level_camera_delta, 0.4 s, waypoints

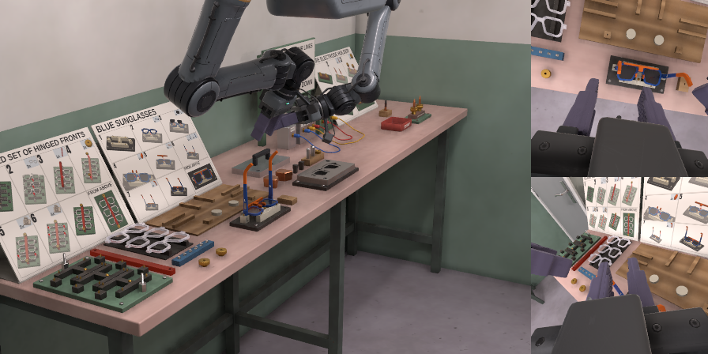R 20 518 2139, -92 25 -31, -26 20 94, 22. L -11 509 2019, -41 88 23, 49 1 87, 50. Base. Camera 776, 0 30 95, 100 1 0

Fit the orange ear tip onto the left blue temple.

R500500500500500500500 L504485497500500500500 B500500500
